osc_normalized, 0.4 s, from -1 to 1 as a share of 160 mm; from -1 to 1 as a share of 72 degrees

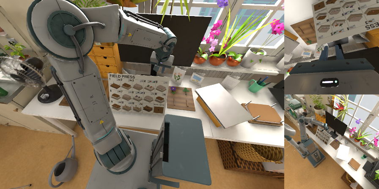R -80 -446 341, 0 -31 -95, 99 -14 5, 24. Base. Head -80 53. Camera -64 76 774, 10 -60 -80, -99 -17 0

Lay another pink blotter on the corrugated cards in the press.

[0.733, -0.033, 0.046, 0.043, 0.069, 0.237, 0.57, 0.000, 0.000, 0.000, 0.000, 0.000]
